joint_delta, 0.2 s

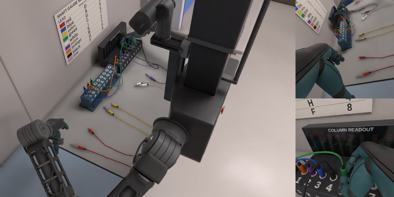R joints 22 50 -2 63 95 -68 -14, 580 -487 70, 0 66 -75, 100 1 2, 2, tips 19 34 106, 18 57 108, 6 45 63, -10 43 56. L joints 26 60 -9 117 95 -89 -33, 445 287 226, 0 0 -100, -34 94 0, 96, tips 15 12 123, 21 -106 124, 4 -106 125, -13 -107 122. Torso joints 381. Base. Camera -86 666 1148, 26 -60 -76, -90 -43 3

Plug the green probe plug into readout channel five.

R500497499495499501495498t500507496i501494497m500500500r500499500 B500500500
